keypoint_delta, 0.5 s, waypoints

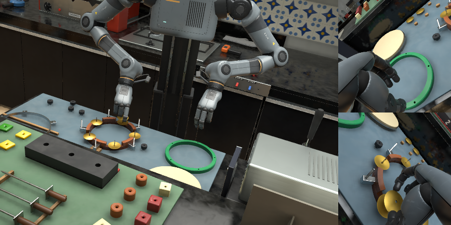R -91 765 1304, -7 100 1, -4 1 -100, 23, tips 16 19 107, 26 74 109, 6 44 67, -13 42 59. L 226 692 1218, 1 100 0, 36 0 93, 34, tips 17 -22 123, 26 -72 124, 6 -72 125, -13 -40 67. Base. Camera 815, 7 48 88, 99 -14 0

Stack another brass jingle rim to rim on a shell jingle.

R500518500501500496501500505t500502500i500498500m500500500r500500500 L500500500502500505498500496t500500500i500500500m500500500r500500500 B500500500
